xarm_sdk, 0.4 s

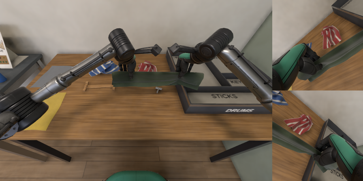R 520 -202 206, 0 0 -100, 100 -1 0, 2, tips 15 37 123, 21 54 125, 4 54 124, -12 57 121, -27 55 109. L 522 23 204, 1 -1 -100, -100 1 -1, 0, tips 16 -35 124, 22 -50 126, 4 -47 124, -12 -51 121, -27 -51 110. Base. Head 0 43. Camera 120 2 536, 67 0 -74, 0 -100 0
right.set_servo_cartesian([519.9, -202.2, 205.9, -179.9, 0.1, 89.3])
right.set_gripper_position(20)
right.move_thumb(15.5, 36.8, 122.8)
right.move_index(21.0, 53.7, 124.7)
right.move_middle(3.8, 54.5, 124.3)
right.move_ring(-12.5, 56.8, 120.9)
right.move_little(-27.3, 55.1, 109.2)
left.set_servo_cartesian([522.0, 23.4, 203.5, -179.6, -0.3, -90.7])
left.set_gripper_position(0)
left.move_thumb(15.6, -34.6, 124.3)
left.move_index(21.8, -50.1, 125.6)
left.move_middle(4.2, -47.1, 124.1)
left.move_ring(-12.1, -51.2, 121.3)
left.move_little(-27.5, -51.3, 109.9)
base.move(0.0, 0.0, 0.0)
head.move(-0.1, 42.9)

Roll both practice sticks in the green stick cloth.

right.set_servo_cartesian([525.9, -120.8, 188.5, -179.9, 0.0, 89.8])
right.set_gripper_position(0)
right.move_thumb(16.2, 42.6, 120.8)
right.move_index(20.6, 49.2, 123.0)
right.move_middle(3.8, 54.3, 124.2)
right.move_ring(-12.4, 55.6, 121.5)
right.move_little(-27.1, 54.0, 108.9)
left.set_servo_cartesian([527.4, 103.9, 186.2, -179.7, 0.3, -90.3])
left.move_thumb(16.0, -46.7, 121.0)
left.move_index(20.8, -43.5, 123.3)
left.move_middle(4.2, -47.2, 123.3)
left.move_ring(-11.9, -50.2, 121.0)
left.move_little(-27.9, -48.5, 109.7)
base.move(-0.1, -0.2, 0.0)
